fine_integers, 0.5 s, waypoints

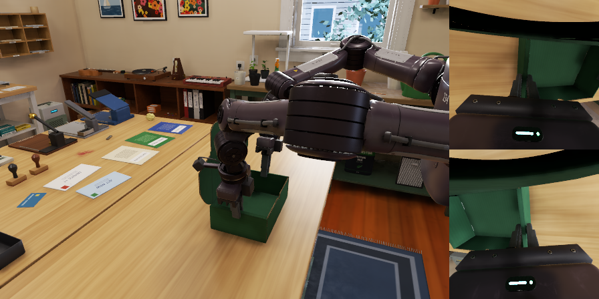R 545 -113 938, 0 22 -98, 0 -98 -22, 11. L 545 126 941, 0 -23 -97, 0 -97 23, 10. Base. Camera 294 760 1416, 38 -83 -40, -91 -41 -1
54527,-11337,93782,-29224,-42,-75,1059,54517,12573,94091,29142,30,34,1020,0,0,0

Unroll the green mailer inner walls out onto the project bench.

54529,-11422,93719,-27309,-33,-51,0,54493,12633,94116,27344,7,-80,0,-19,20,2
